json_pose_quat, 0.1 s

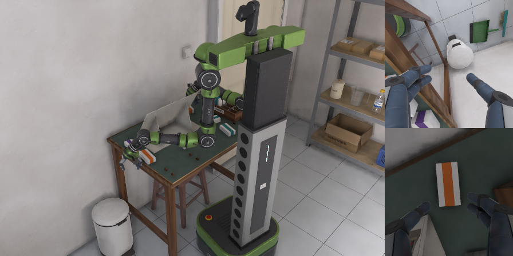R 640 -50 887, 34 -6 -94, -17 -98 0, 68, tips 0 -44 145, 12 42 147, -12 42 147. L 309 596 829, 17 3 -98, 26 96 7, 65, tips 0 42 146, 12 -40 146, -12 -40 147. Base. Camera -1218 1221 2168, 68 -48 -55, -57 -82 0
{"right": {"position": [0.640, -0.050, 0.887], "rotation": [0.015, 0.981, -0.086, 0.173], "gripper": 0.068, "thumb": [0.000, -0.044, 0.145], "index": [0.012, 0.042, 0.147], "middle": [-0.012, 0.042, 0.147]}, "left": {"position": [0.309, 0.596, 0.829], "rotation": [0.085, 0.133, 0.987, 0.025], "gripper": 0.065, "thumb": [0.000, 0.042, 0.146], "index": [0.012, -0.040, 0.146], "middle": [-0.012, -0.040, 0.147]}, "base": [0.000, 0.000, 0.000]}

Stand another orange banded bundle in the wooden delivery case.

{"right": {"position": [0.641, -0.051, 0.877], "gripper": 0.069, "thumb": [0.000, -0.044, 0.146]}, "left": {"position": [0.309, 0.597, 0.829], "gripper": 0.066, "index": [0.012, -0.041, 0.146]}}
